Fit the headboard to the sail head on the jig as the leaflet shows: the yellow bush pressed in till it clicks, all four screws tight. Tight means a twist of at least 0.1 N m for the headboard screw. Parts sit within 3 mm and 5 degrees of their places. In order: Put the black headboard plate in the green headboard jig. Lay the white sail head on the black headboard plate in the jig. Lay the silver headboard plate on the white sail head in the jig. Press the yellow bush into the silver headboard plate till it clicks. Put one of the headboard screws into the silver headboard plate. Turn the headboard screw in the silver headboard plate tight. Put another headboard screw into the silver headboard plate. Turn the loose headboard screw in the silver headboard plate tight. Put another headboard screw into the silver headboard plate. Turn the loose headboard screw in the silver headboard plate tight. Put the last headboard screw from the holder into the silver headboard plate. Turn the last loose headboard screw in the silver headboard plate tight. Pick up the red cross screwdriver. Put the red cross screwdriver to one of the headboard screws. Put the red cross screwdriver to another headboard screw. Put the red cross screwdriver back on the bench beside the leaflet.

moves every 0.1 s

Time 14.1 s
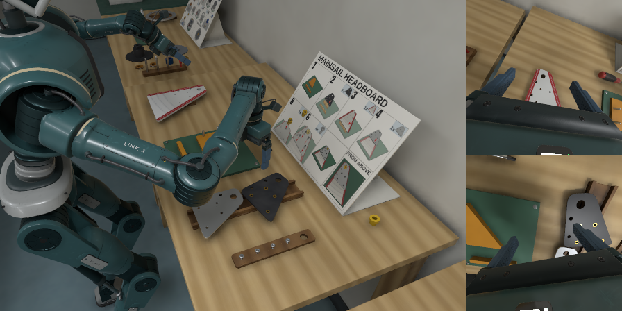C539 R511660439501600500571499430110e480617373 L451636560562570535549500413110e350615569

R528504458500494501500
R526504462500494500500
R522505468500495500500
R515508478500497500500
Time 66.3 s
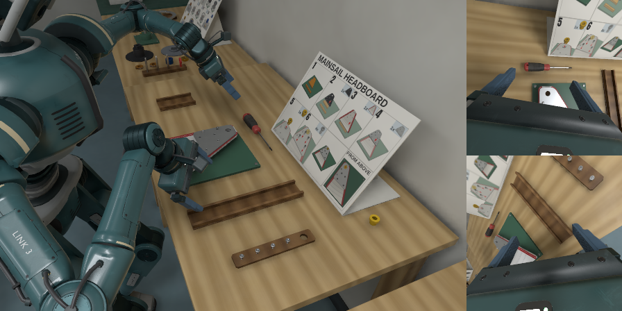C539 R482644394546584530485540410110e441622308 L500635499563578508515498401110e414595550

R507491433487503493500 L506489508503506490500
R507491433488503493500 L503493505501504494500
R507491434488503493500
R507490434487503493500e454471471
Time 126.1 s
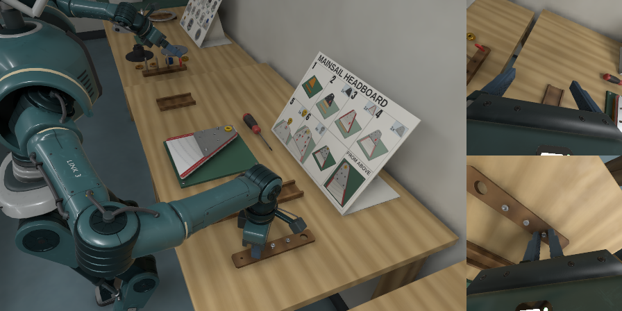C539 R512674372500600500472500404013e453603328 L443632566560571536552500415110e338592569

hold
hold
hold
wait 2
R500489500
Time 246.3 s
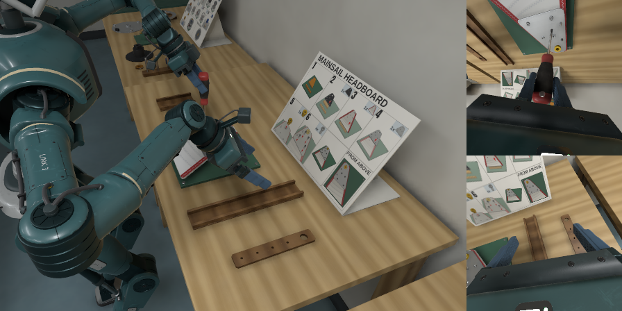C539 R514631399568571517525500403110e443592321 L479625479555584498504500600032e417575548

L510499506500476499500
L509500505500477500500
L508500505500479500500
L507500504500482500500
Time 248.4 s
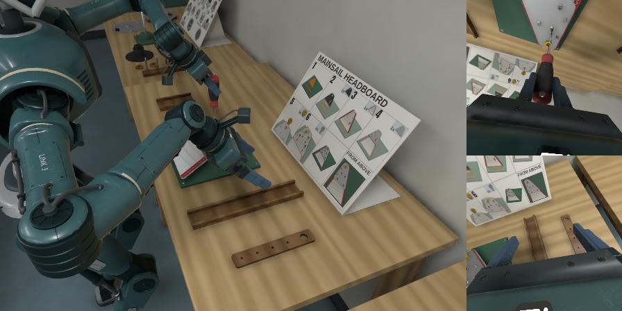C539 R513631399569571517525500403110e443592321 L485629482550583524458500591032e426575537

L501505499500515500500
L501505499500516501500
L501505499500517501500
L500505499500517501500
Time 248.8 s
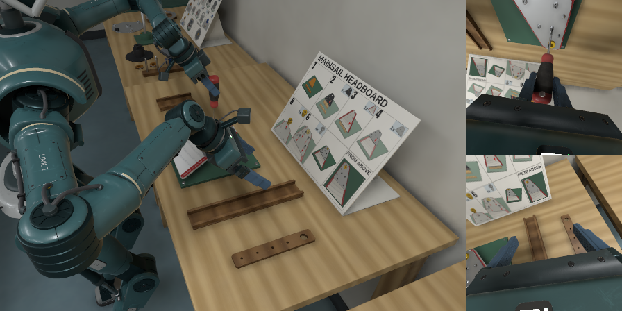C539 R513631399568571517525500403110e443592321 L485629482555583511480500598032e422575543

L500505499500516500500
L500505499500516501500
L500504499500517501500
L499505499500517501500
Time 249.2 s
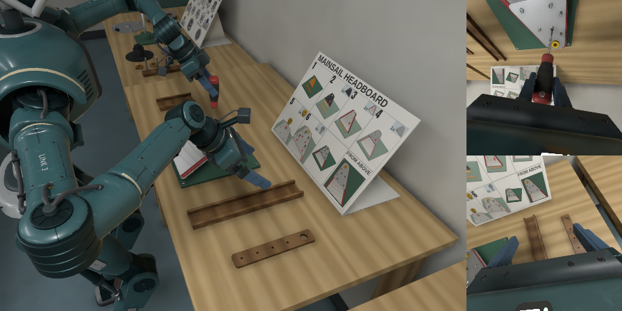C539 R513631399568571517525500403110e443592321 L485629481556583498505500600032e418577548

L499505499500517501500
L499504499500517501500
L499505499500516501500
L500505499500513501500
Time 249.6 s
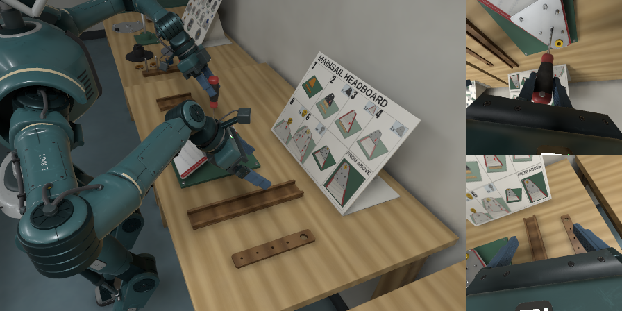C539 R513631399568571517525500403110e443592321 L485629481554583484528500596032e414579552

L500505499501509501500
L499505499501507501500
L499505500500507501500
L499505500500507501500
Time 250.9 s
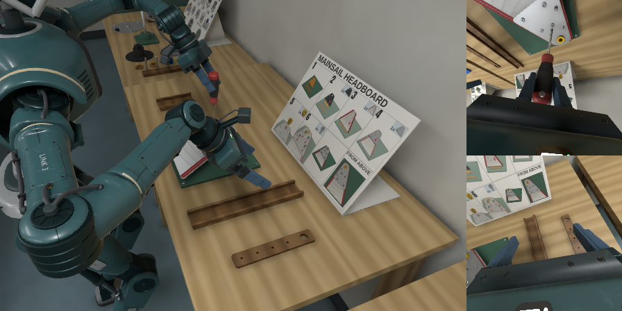C539 R514631399568571517525500403110e443592321 L485625480553583482533500594032e414578553

L503499496500487500500
L503500495500483500500
L503499494500480500500
L503499494500478500500
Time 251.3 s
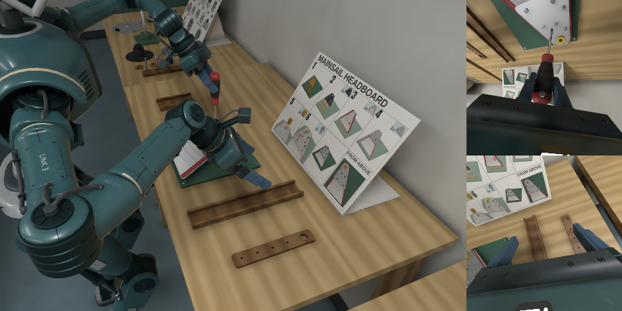C539 R514631399568571517525500403110e443592321 L486624478556583495509500600033e419575547

L503500494500478499500
L503499494500478499500
L502499495500479500500
L501500494500480500500
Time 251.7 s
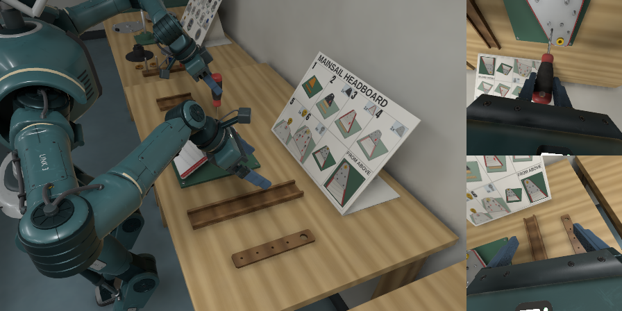C539 R514631399568571517525500403110e443592321 L487624476555583514476500597033e426572536

L501500495500483500500
L501500496500487500500
L501501498500491500500
L500503499500494500500
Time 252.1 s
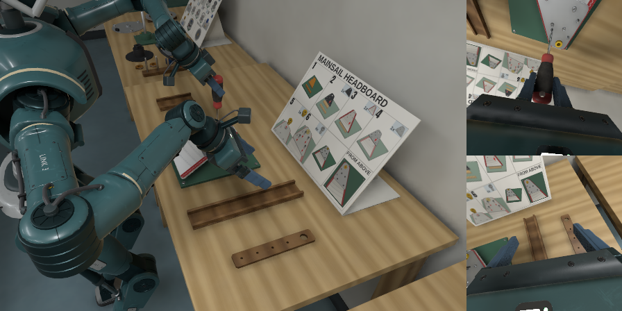C539 R514631399568571517525500403110e443592321 L488624474551582525456500590032e430572529

L500503499500497500500
hold
hold
hold
L500502500
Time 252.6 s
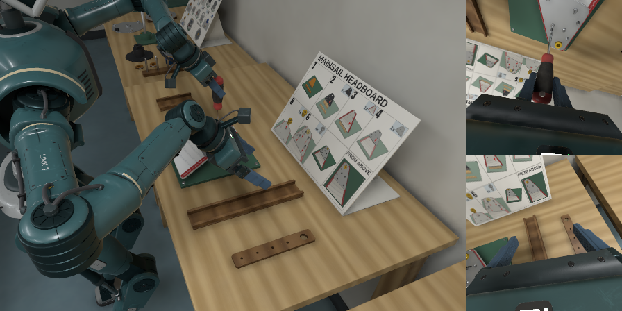C539 R514631399568571517525500403110e443592321 L488625474550582526454500589032e431572528

L500505500
L500506501
L500505500
L500504500
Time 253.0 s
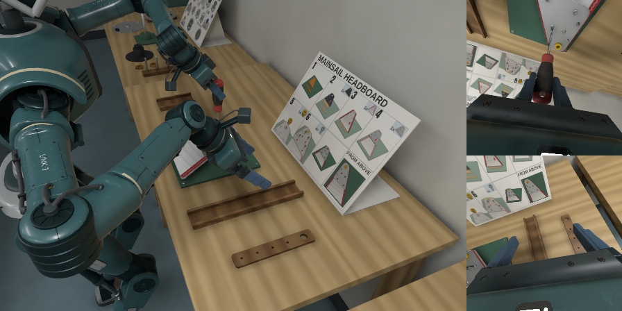C539 R514631399568571517525500403110e443592321 L488628474550582526454500589032e431573528

L500504500
L500505500500503500500
L500505499500507500500
L500506499500511500500
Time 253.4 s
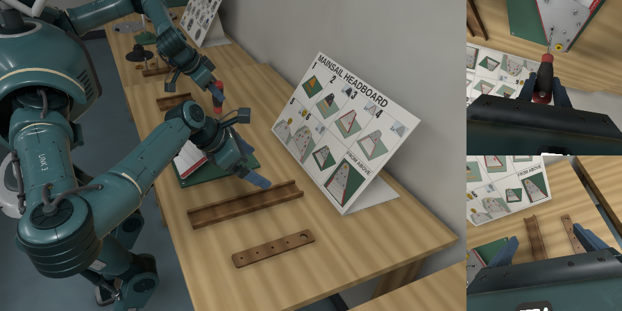C539 R513631399569571517525500403110e443592321 L488628474552582524458500591032e431574529

L501506499500515500500
L501505499500517501500
L501505499500517501500
L500505499500516501500
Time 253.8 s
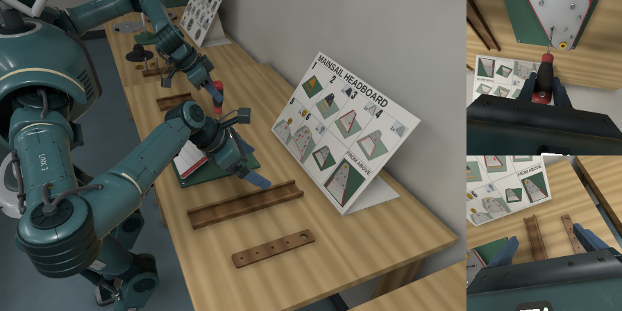C539 R513632399568571517525500403110e443592321 L488629473556582511481500598032e427574535

L500504499500516501500
L500504499500517501500
L500504499500517501500
L500505499500517500500
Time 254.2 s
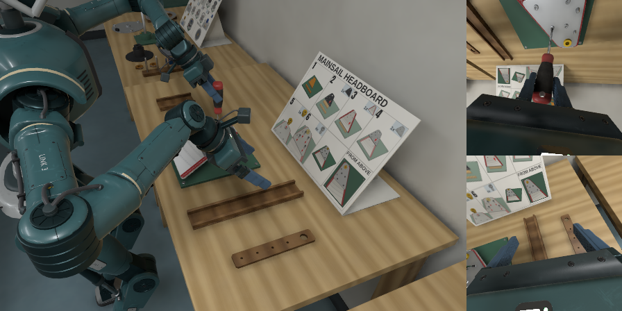C539 R513631399568571517525500403110e443592321 L488629472557582497505500600032e424576541

L499505499500517500500
L500505499500517501500
L500505499500516501500
L499505499501513501500
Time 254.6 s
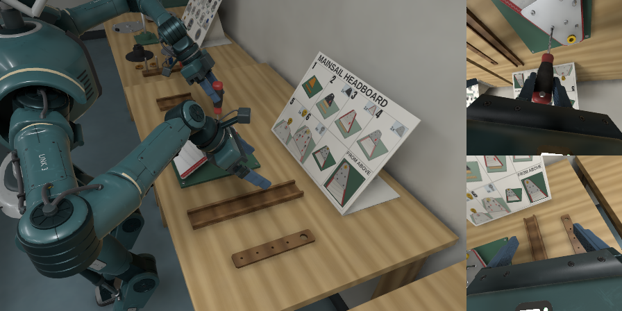C539 R513631399568571517525500403110e443592321 L488629472555582484528500596032e420578546

L499505499501509500500
L500505500501507500500
L500505500500507501500
L500505500500507501500
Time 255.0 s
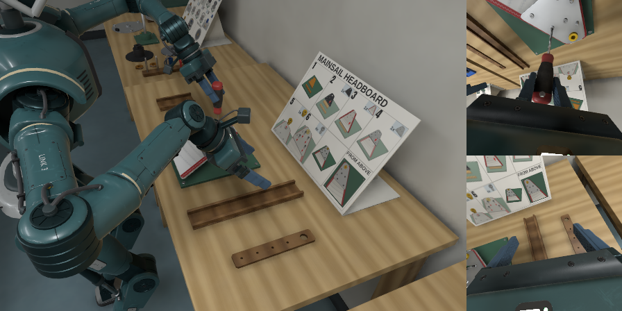C539 R513631398568571517525500403110e443592321 L488629472553582478538500592032e419579548

L500505500501506500500
L500505499501506500500
L501500500500500500500
hold
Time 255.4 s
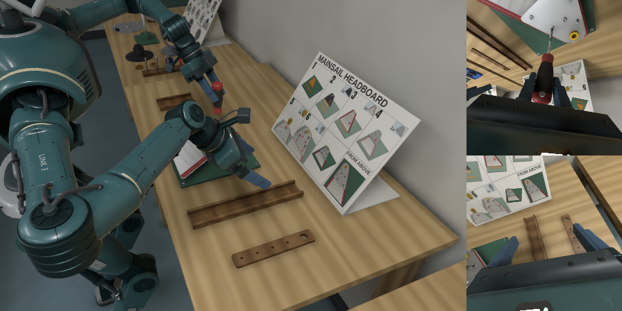C539 R513631399568571517525500403110e443592321 L488629472552582476542500591032e419579548

hold
L500500500
hold
hold
L501492501499499500500
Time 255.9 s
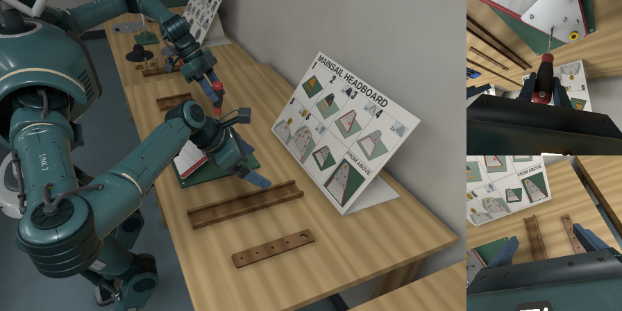C539 R514631399568571517525500403110e443592321 L488629472552582476542500591032e419579548

L501482502498498501500
L503478505495495502500
L507484509491491504500
L511492514487486507500
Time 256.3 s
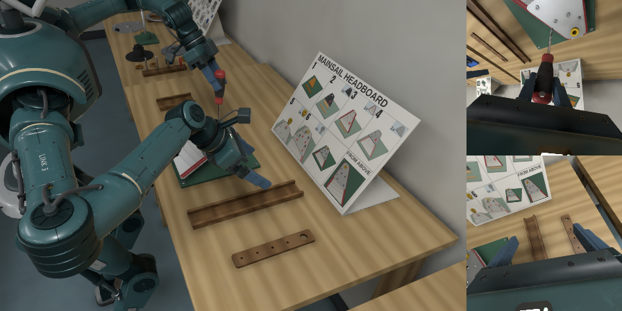C539 R514631399568571517525500403110e443592321 L490621475551582473531512594032e417578549

L514499517483482509500
L515505519480479511500
L516510520478477512500
L516515520477477514500
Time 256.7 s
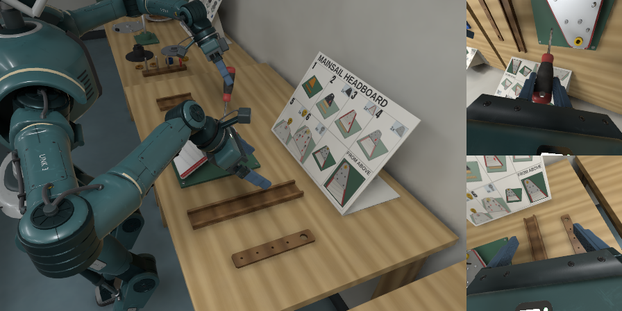C539 R514631399568571517525500403110e443592321 L497624483547580463495544590032e415584553

L515518519478477515500
L514520518478477516500
L513521516479477517500
L512523516479477517500
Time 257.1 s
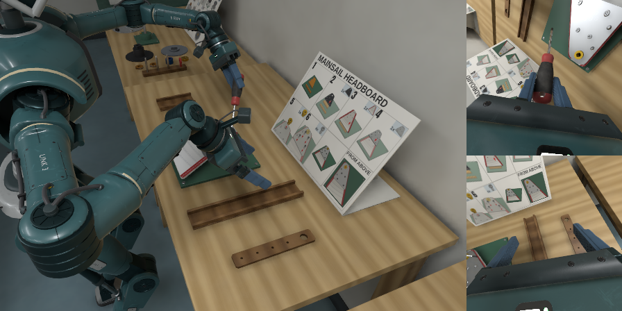C539 R514631399568571517525500403110e443592321 L503633491541577452454563562032e414593554

L512524515480477518500
L511525515480478519500
L510525513480479520500
L510526512481479521500
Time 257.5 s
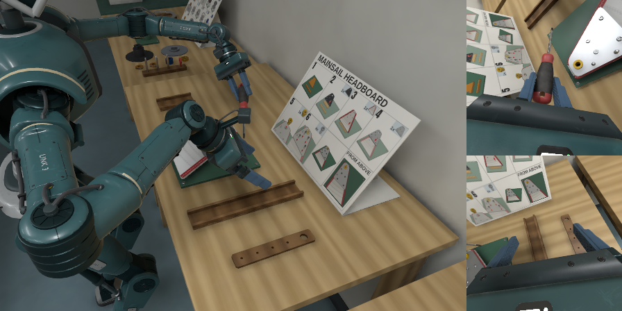C539 R514631399568571517525500403110e443592321 L508644497537573442420557521032e415602552

L509527512482479522500
L509527511482479523500
L508527510482480523500
L508525509483482521500
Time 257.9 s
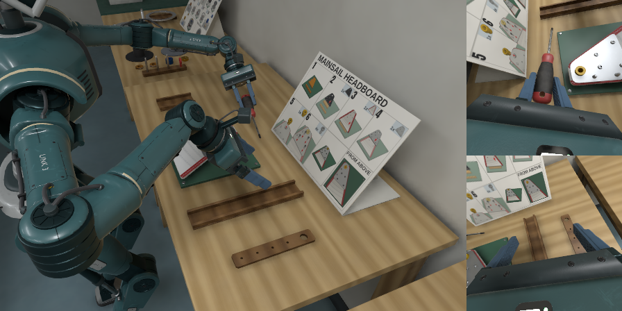C539 R514631399568571517525500403110e443592321 L511656502531567433405526481032e419610546

L507523509485484518500
L506524507488487515500
L504526505491490511500
L502526503495494506500
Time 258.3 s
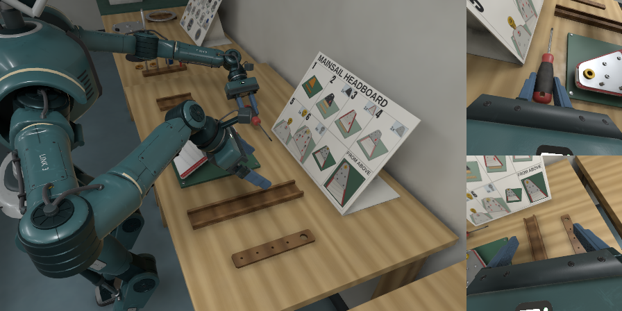C539 R514632399568571517525500403110e443592321 L514667505531561427408501462032e423616538

L501523502499498502500
L500518500
L500512499
L500507500
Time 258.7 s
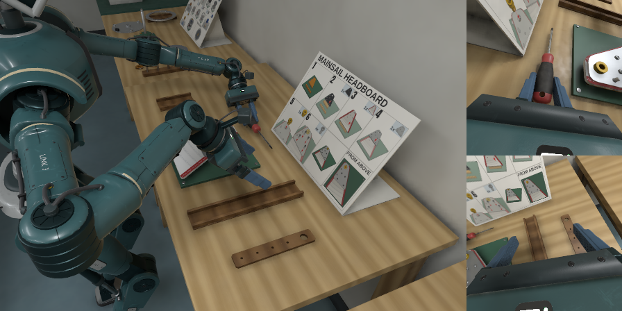C539 R514631399568571517525500403110e443592321 L514674505531562428408500461032e426619532

hold
hold
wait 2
L501500500499500500500
L501499501
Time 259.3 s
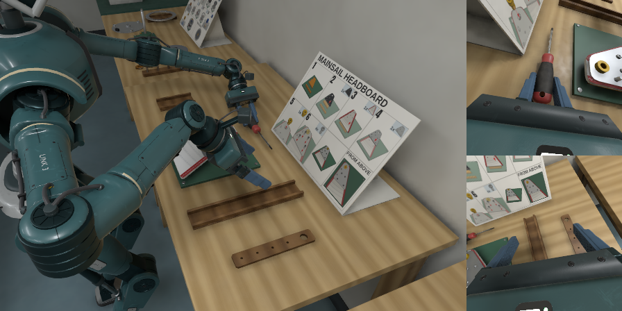C539 R514631399568571517525500403110e443592321 L514675505531561427408500461032e426619531

hold
hold
hold
L500500499500500500520
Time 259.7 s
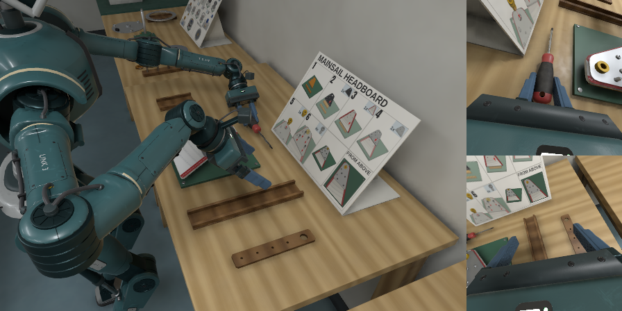C539 R514632399568571517525500403110e443592321 L514674505531561427408500461032e427619531

hold
hold
hold
hold
hold
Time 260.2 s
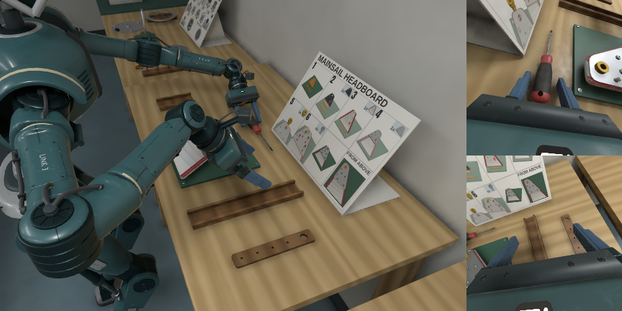C539 R514631399568571517525500403110e443592321 L514674505531561427408500461052e427619531

L500497501
L499488503
L497477506500500500540
L496468509500500500540
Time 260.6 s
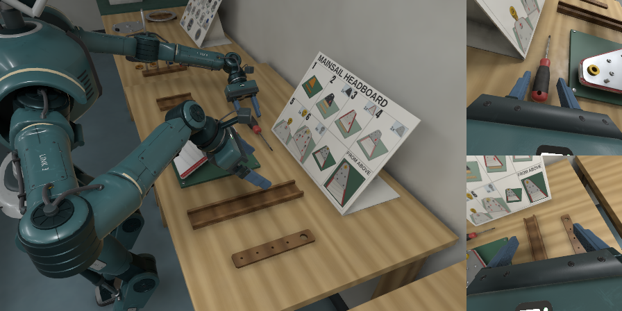C539 R514632399568571517525500403110e443592321 L513667507531561427408500461058e424617536

L495460511500500500540
L494457513500500500540e491478524
L494457514500500500539e491475521
L495463513e494482514
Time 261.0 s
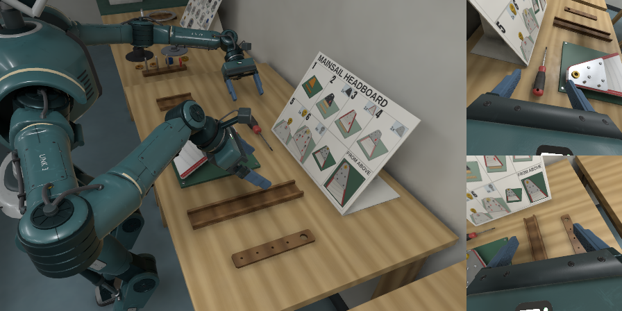C539 R514632399568571517525500403110e443592321 L511649512531562428408500461094e419608546

L496470510e495487509
L497478507
L498486505
L499493503
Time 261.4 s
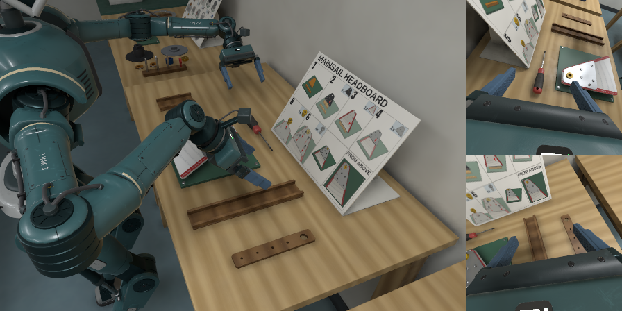C539 R514631399568571517525500403110e443592321 L510641515531562428408500461110e418603549

hold
hold
hold
hold
